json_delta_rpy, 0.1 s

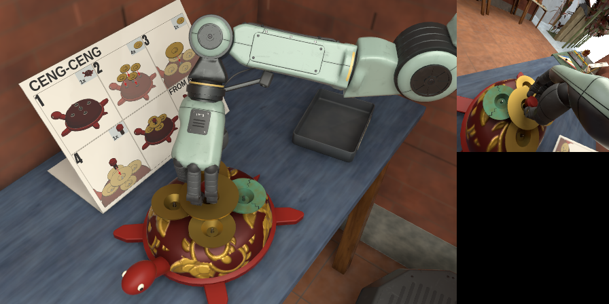R 600 347 127, 0 0 -100, -34 94 0, 24, tips 20 34 148, 31 77 150, 7 77 149, -14 51 67. Camera 297 769 741, 37 -60 -71, -85 -53 0

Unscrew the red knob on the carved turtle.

{"arm": {"position": {"x": 0.5, "y": -0.2, "z": 0.0}, "rotation": {"roll": 0.0, "pitch": -0.2, "yaw": 4.9}, "grip": 0.08, "thumb": {"thumb_x": -1.2, "thumb_y": 0.6, "thumb_z": -0.2}, "middle": {"middle_x": 0.9, "middle_y": 1.1, "middle_z": 0.9}}}
